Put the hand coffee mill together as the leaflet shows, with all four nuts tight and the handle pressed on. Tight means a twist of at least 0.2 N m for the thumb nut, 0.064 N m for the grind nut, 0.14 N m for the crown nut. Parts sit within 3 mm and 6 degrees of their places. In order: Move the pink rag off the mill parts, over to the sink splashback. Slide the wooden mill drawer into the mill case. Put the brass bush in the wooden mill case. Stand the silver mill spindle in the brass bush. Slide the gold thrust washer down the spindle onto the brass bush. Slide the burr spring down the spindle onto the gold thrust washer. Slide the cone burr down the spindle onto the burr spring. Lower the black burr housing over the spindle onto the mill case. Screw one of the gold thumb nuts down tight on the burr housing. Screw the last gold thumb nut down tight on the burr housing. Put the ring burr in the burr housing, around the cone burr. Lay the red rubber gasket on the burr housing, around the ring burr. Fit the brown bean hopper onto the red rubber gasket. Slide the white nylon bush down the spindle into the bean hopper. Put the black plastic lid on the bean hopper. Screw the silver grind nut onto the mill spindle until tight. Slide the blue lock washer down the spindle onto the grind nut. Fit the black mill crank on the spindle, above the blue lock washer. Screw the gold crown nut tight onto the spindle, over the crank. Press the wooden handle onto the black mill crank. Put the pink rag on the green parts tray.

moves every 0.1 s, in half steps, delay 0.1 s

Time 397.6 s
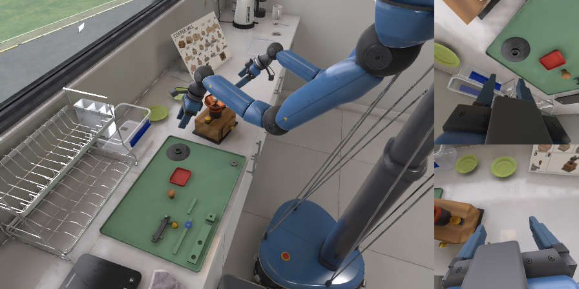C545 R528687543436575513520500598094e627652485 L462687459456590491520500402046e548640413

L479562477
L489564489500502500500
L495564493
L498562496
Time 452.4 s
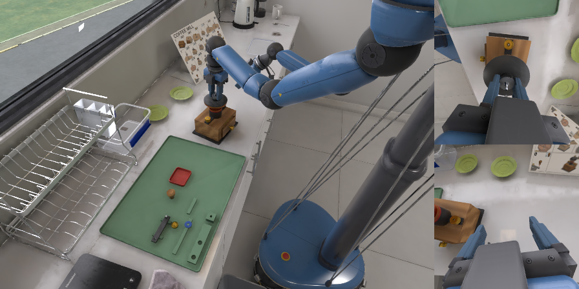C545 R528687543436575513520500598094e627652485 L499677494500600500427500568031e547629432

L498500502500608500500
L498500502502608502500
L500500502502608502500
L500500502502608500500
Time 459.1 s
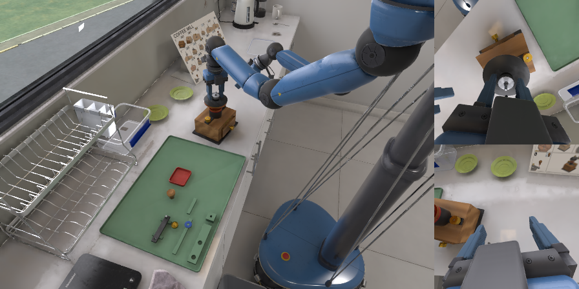C545 R528687543436575513520500598094e627652485 L499677495500600500407500462043e547629432

hold
L500498500500500500460
L500498500500500500460
L500498500500500500460
L500500500
hold
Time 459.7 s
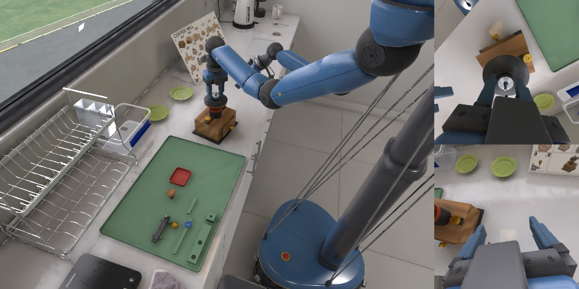C545 R528687543436575513520500598094e627652485 L499677495500600500407500462038e547628432

L500500500500500500468
hold
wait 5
L502502498500504500500
L502502498500522500500
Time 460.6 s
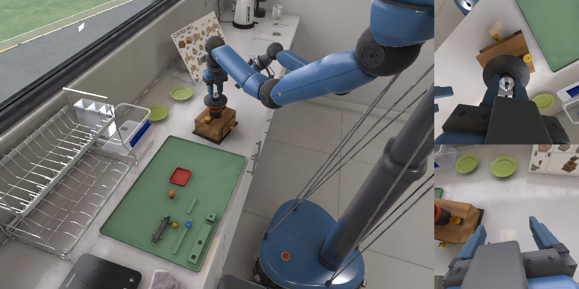C545 R528687543436575513520500598094e627652485 L499677495500600500407500462031e547628432

L500502498500546500500
L500502498500574500500
L500500498500598500500
L500500500500608500500
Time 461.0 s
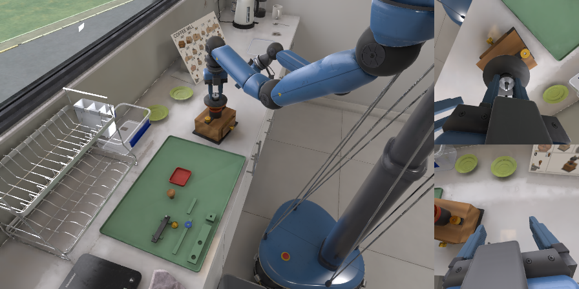C545 R528687543436575513520500598094e627652485 L499677495500600500400500494031e547629432

L500500500500608500500
L500500500500606502500
L498502500500606502500
L498502500500606502500
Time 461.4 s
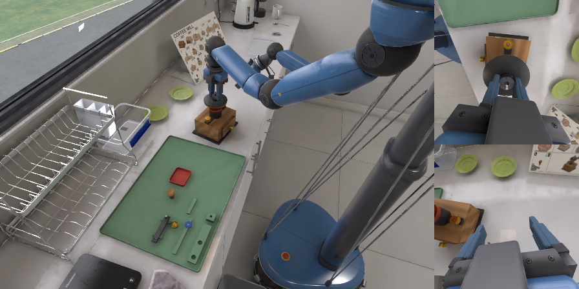C545 R528687543436575513520500598094e627652485 L499677494500600500435500576031e547628432

L498500500502608500500
L500500500502608500500
L500502502500608502500
L500500502500606502500
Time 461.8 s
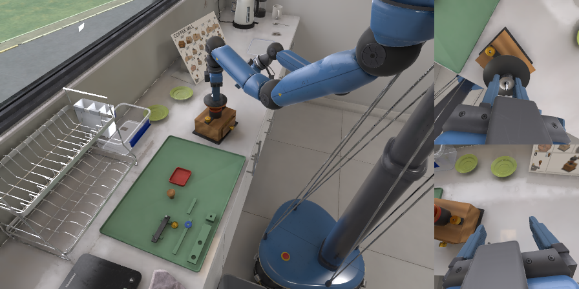C545 R528687543436575513520500598094e627652485 L499677494500600501500499600031e547629431

L500500500500606500500
L498500500502608500500
L498500502502608500500
L498500502500608500500
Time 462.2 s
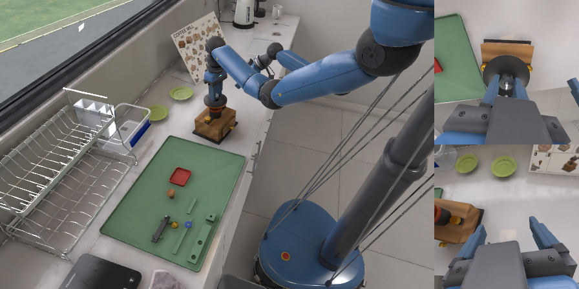C545 R528687543436575513520500598094e627652485 L499677495500600500573499569031e547629431

L500500502500606502500
L500500500502608502500
L500500500502608502500
L500500500500606502500
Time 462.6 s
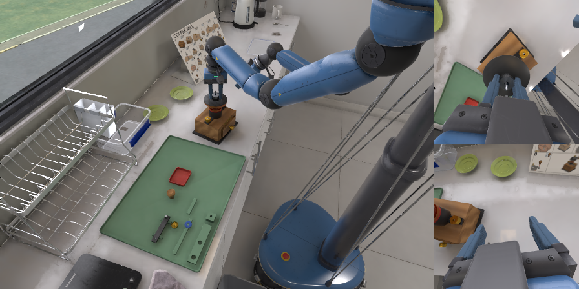C545 R528687543436575513520500598094e627652485 L499677495501600501600499494031e547629432

L500500502500608502500
L498500502502608502500
L498500500502606502500
L500500500502606502500
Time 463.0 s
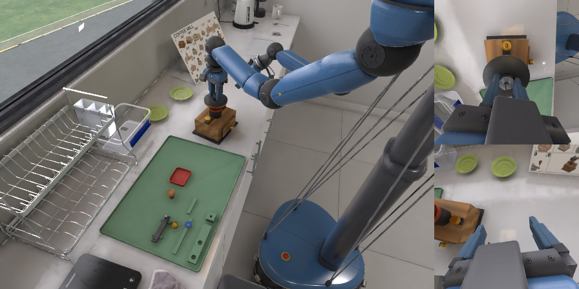C545 R528687543436575513520500598094e627652485 L499677495501600500564499423031e547628432

L500500500502608502500
L500500500502608500500
L500500502500604500500
L500498502500584502500
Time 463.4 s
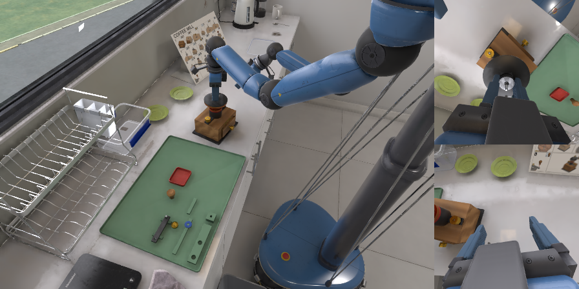C545 R528687543436575513520500598094e627652485 L499677495501600500488500401031e547629432

L500498500502560502500
L500498500502534500500
hold
hold
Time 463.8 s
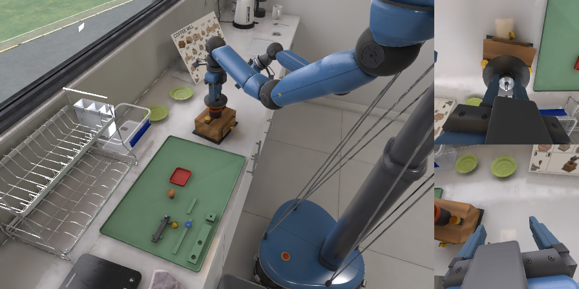C545 R528687543436575513520500598094e627652485 L499677495500600500444500417031e547629432

L500498500500500500514
L500498500500500500512
hold
hold
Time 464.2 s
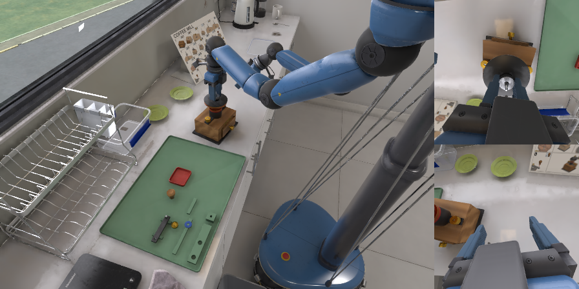C545 R528687543436575513520500598094e627652485 L499677495500600500443500418031e547628432

hold
hold
hold
hold
L500500500500476500500
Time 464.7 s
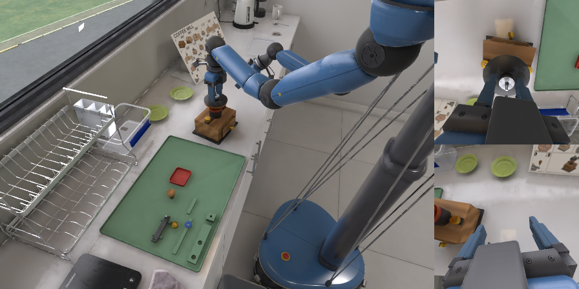C545 R528687543436575513520500598094e627652485 L499677495500600500443500418043e547629432

L500500500500450500500
L500500500500424500500
L500500500500404500500
L500498500500396500500
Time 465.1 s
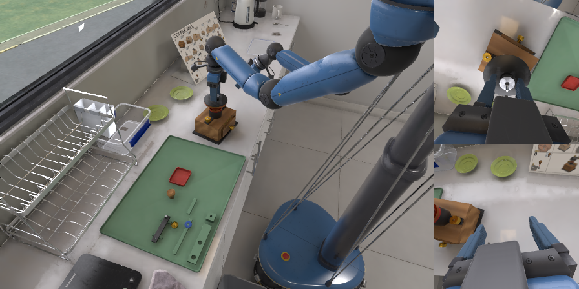C545 R528687543436575513520500598094e627652485 L499677495500600500484500401043e547628432

L502498498500394500500
L502500498500392500500
L500500500500392500500
L500500500500394500500
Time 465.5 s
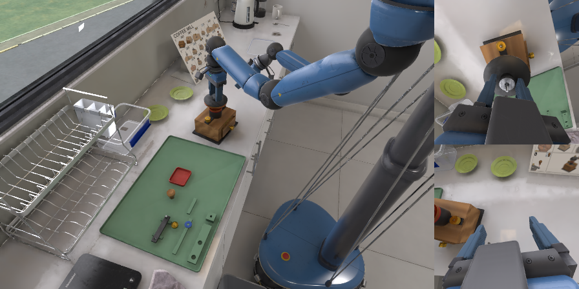C545 R528687543436575513520500598094e627652485 L499677495500600500561500421043e547629432

L500500500500392500500
L500500500500392500500
L500498500500392500500
L500500500500392498500
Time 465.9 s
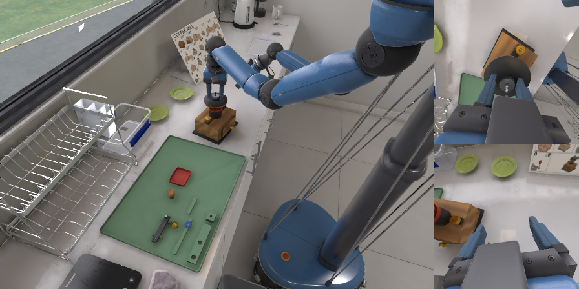C545 R528687543436575513520500598094e627652485 L499677495500600500599500489043e547629432

L500500500500394498500
L500500498500394500500
L502498498500392500500
L502498500500392500500
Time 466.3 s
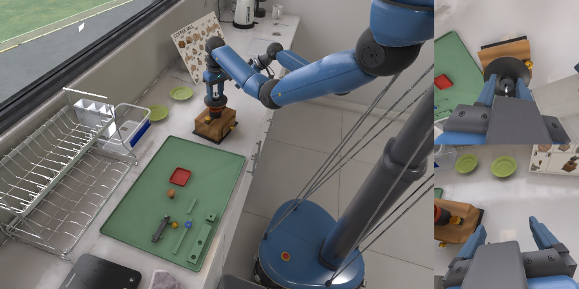C545 R528687543436575513520500598094e627652485 L499677495500600500569500572043e547629432

L500498500500392500500
L500500500500394500500
L500500500500394500500
L500500500500392500500
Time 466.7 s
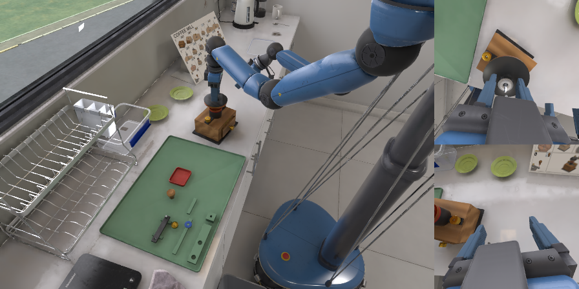C545 R528687543436575513520500598094e627652485 L499677495500600500505500600043e547629432

L500498500500392500500
L500498500500394500500
L500500500502394500500
L500500498502392500500
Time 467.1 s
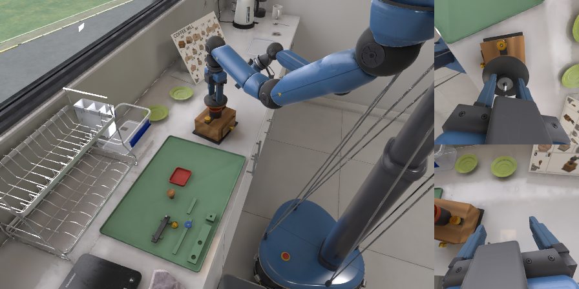C545 R528687543436575513520500598094e627652485 L499677495500600500431500572043e547628432

L500500498500392500500
L500500500500392498500
L500500500500396500500
L500498500500416500500
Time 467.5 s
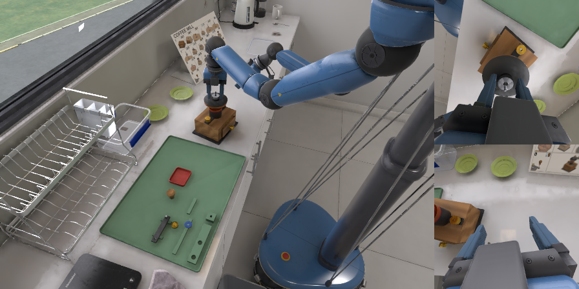C545 R528687543436575513520500598094e627652485 L499677494500600500401500489043e547629432

L502498500500440500500
L502498500500468500500
L500500500500490500500
L500500500
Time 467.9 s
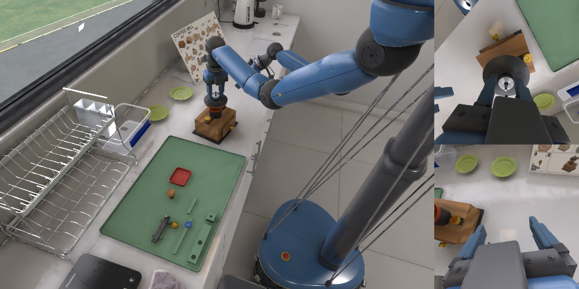C545 R528687543436575513520500598094e627652485 L499677495500600500407500462043e547629432

hold
L500498500500500500460
L500500498500500500460
L500500498500500500460
hold
L500498500500500500461
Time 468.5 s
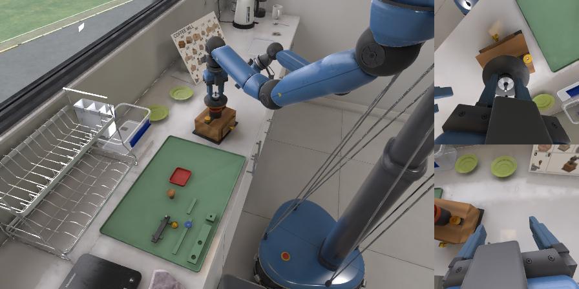C545 R528687543436575513520500598094e627652485 L499677494500600500408500462033e547629432

hold
hold
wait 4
L502500500500504500500
L502500500500518500500
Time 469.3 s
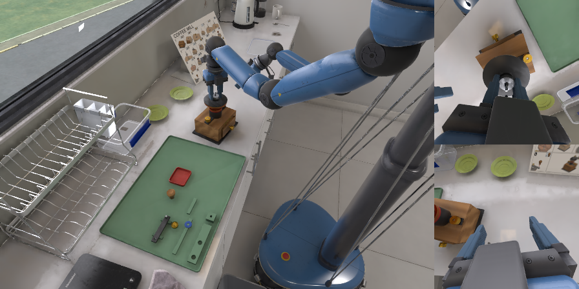C545 R528687543436575513520500598094e627652485 L499677494500600500408500462031e547629432

L500498500500538500500
L500498500500560500500
L500498500500576500500
L500500500500584500500
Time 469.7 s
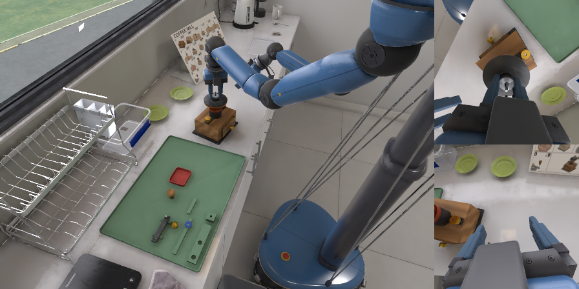C545 R528687543436575513520500598094e627652485 L499677495500600500400500496031e547628432

L500500500502584500500
L500500498502584500500
L498500498500582502500
L498500500500568502500
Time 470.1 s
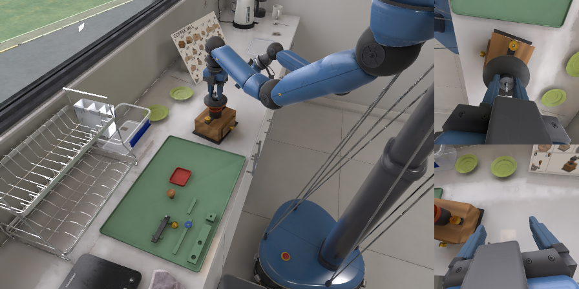C545 R528687543436575513520500598094e627652485 L499677494500600500413500550031e547629432

L500500502500550500500
L500500502500526500500
hold
hold
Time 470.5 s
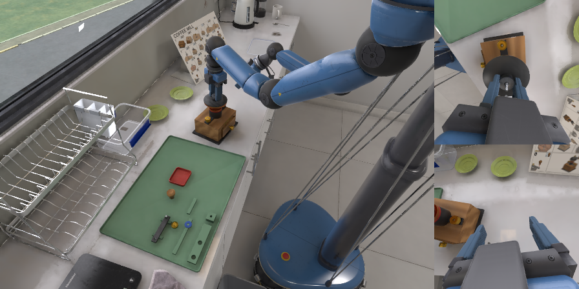C545 R528687543436575513520500598094e627652485 L499677494500600500438500579031e547628432

L500500500502522500500
L500500500502546500500
L500500500502570500500
L500500500500590502500
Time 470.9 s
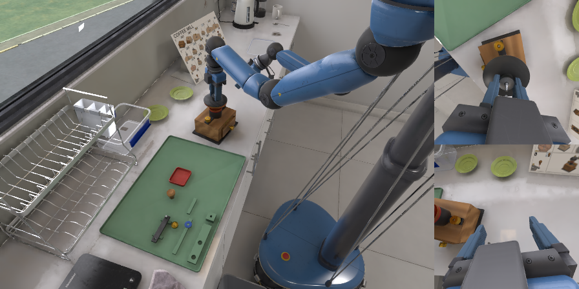C545 R528687543436575513520500598094e627652485 L499677494500600500453500588031e547629432

L498500500500598502500
L498500500500600500500
L500500500500602500500
L500500500500602500500
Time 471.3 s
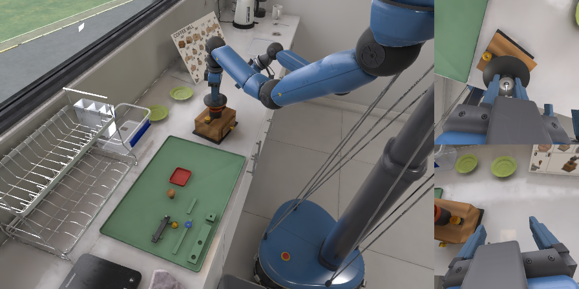C545 R528687543436575513520500598094e627652485 L499677495500600500532500595031e547629432

L500500500500600500500
L500500500500600500500
L500500500502602502500
L500500500502602502500
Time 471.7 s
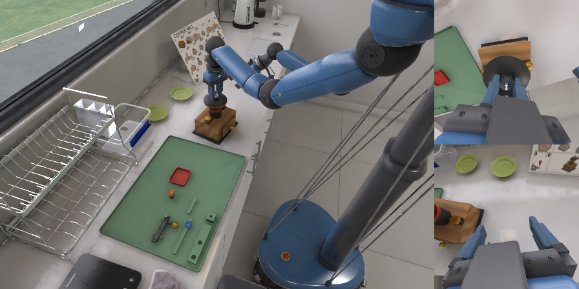C545 R528687543436575513520500598094e627652485 L499677495501600500584499554031e547628432

L498500500500600502500
L498500500500600502500
L498500500500602502500
L498500500500600502500
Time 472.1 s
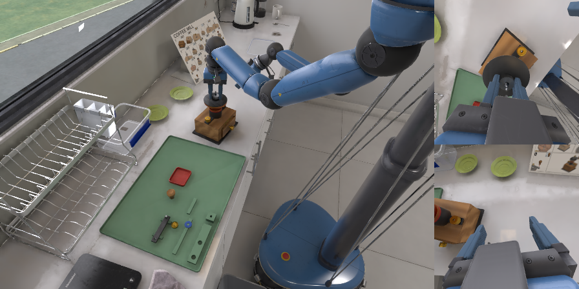C545 R528687543436575513520500598094e627652485 L499677495501600501598499481031e547629432

L500500502502600502500
L500500502502598502500
L500500502502580500500
L500500502502558500500
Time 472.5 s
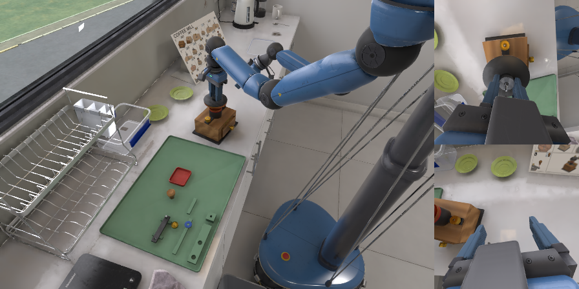C545 R528687543436575513520500598094e627652485 L499677495500600500558500419031e547629432

L500500502502530500500
L500500502500510502500
hold
L502500500502500500500
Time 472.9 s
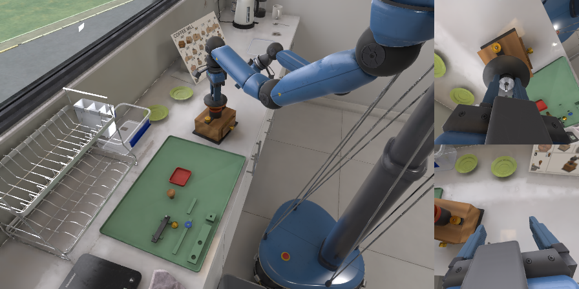C545 R528687543436575513520500598094e627652485 L499677495500600500534500406031e547628432

hold
hold
L500500500502516500500
L500500500500538500500
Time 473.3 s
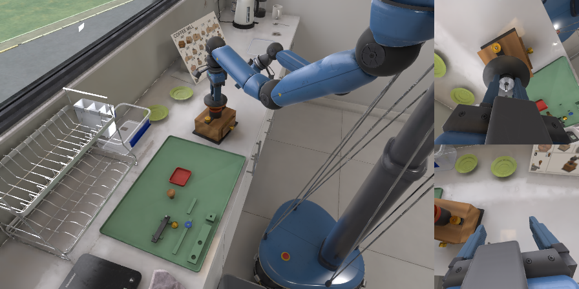C545 R528687543436575513520500598094e627652485 L499677495500600500534500406031e547629432

L500500502500560500500
L500500502500574500500
L500500502502582500500
L500500500502580500500
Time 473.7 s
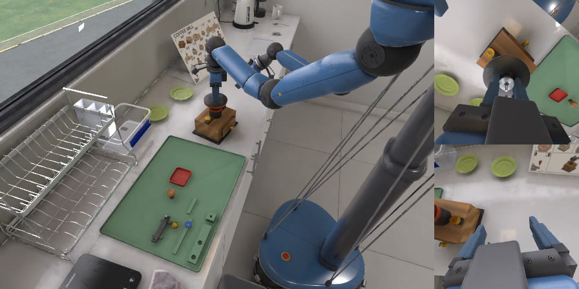C545 R528687543436575513520500598094e627652485 L499677495500600500493500400031e547628432

L500500500502566500500
L500500500500546500500
L500500500500524500500
L500500500500508500500
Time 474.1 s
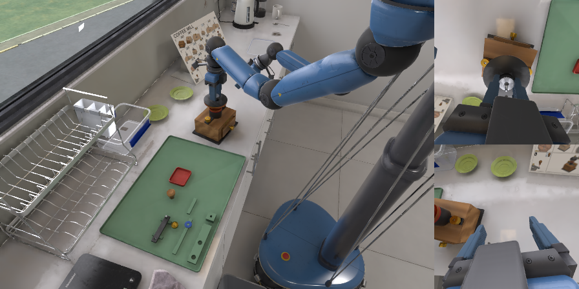C545 R528687543436575513520500598094e627652485 L499677495500600500447500415031e547629432

hold
hold
L500500500500500500514
L500500500500500500513
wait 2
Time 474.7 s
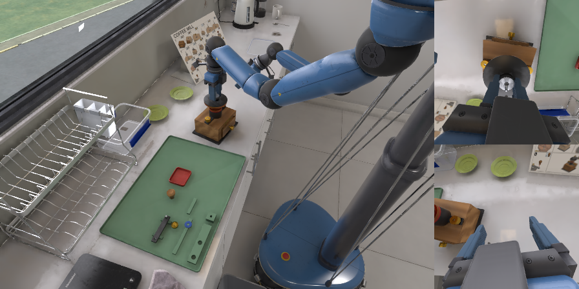C545 R528687543436575513520500598094e627652485 L499677495500600500444500417031e547628432

hold
hold
hold
hold
L500498500500478500500
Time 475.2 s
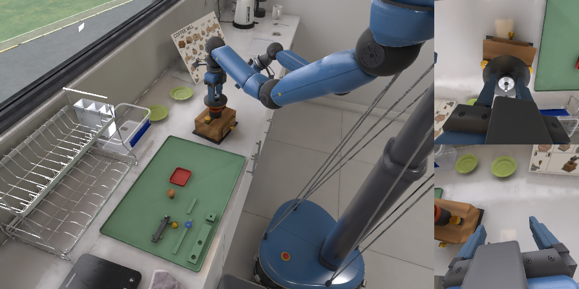C545 R528687543436575513520500598094e627652485 L499677495500600500444500417044e547628432

L500500500500452500500
L500500500500424500500
L500500500500402500500
L500498500500394500500
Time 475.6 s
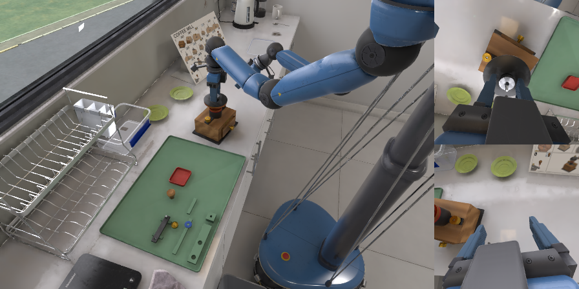C545 R528687543436575513520500598094e627652485 L499677495500600500484500401044e547628432

L502498500500394500500
L502498500500394500500
L500500498500392500500
L500500498500392500500
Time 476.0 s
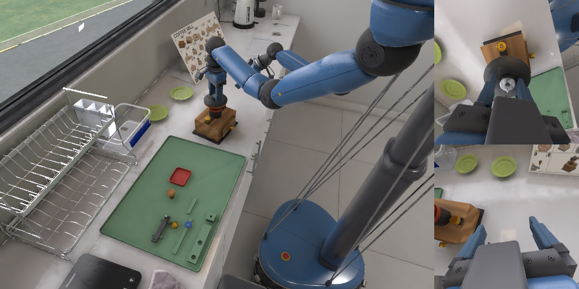C545 R528687543436575513520500598094e627652485 L499677495500600500560500420044e547629432

L500500500500392500500
L500498500500394500500
L500498500500394498500
L500500500500392498500
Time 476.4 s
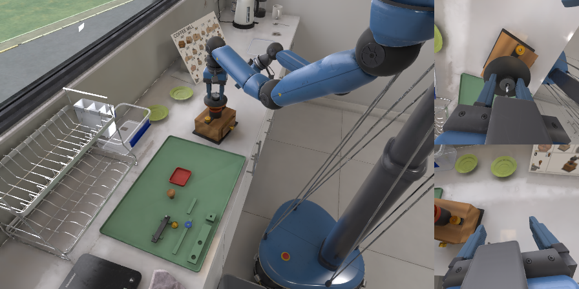C545 R528687543436575513520500598094e627652485 L499677495500600501600500499044e547629432

L500500500500392500500
L500500500500394500500
L502500500500394500500
L500498498500392500500
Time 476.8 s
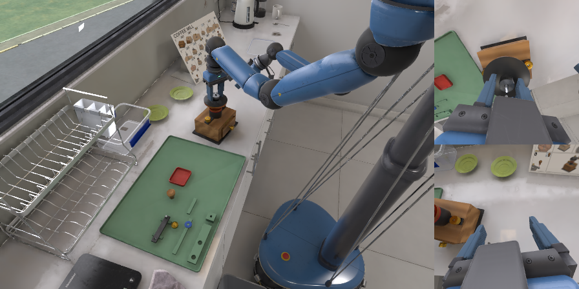C545 R528687543436575513520500598094e627652485 L499677495500600501576500565044e547629432

L500498498500392500500
L500500500500392500500
L502500500500392498500
L500498500500394498500
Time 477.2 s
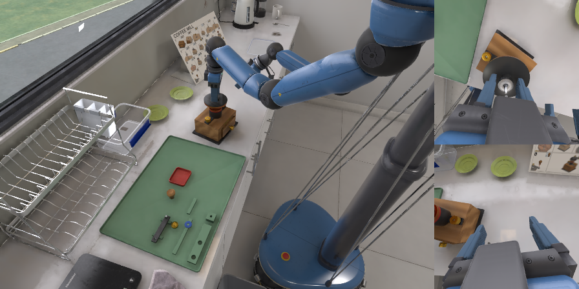C545 R528687543436575513520500598094e627652485 L499677495500600500505500600044e547629432

L500498498500394500500
L500500498500392500500
L502500500500392500500
L500498500500392500500
